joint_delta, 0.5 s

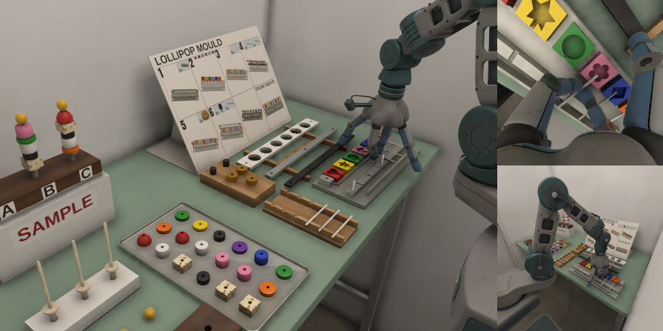R joints 30 0 13 127 -1 39 61, 474 -234 887, 2 0 -100, 0 -100 0, 0, tips 0 -9 157, 97 0 156, 0 9 158, -109 0 150. Torso joints 585. Base. Camera 143 758 1434, 51 -68 -52, -79 -62 4

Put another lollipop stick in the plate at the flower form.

R500500510502500488500500t500506497i500500500m500489495r500500499 B500500500
